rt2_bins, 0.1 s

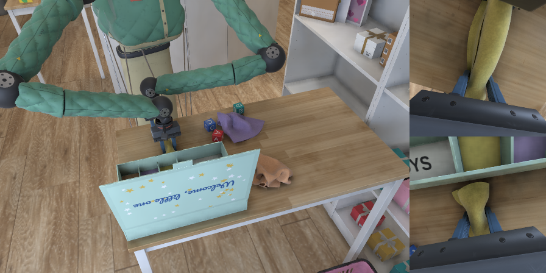R 564 -118 16, 10 -1 -99, -8 -100 0, 34. L 421 -111 15, 10 1 -99, -3 -100 -1, 38. Base. Camera 1492 -335 962, -67 28 -68, 42 91 -4

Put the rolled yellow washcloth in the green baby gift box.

0 128 128 128 128 127 128 168 128 128 128 128 128 128 167 128 128 128
